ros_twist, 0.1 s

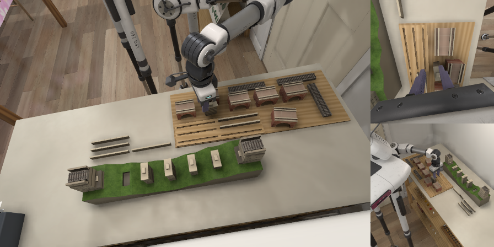R 601 -108 99, 1 0 -100, -98 22 -1, 33. Base. Camera 932 -302 670, -46 16 -87, 52 85 -12

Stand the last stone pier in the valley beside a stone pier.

twist: {linear: {x: -0.013, y: 0.047, z: -0.013}, angular: {x: -0.04, y: -0.06, z: -0.22}}
gripper: {position: 0.033}
cmd_vel: {linear: {x: 0.000, y: 0.000}, angular: {z: 0.00}}
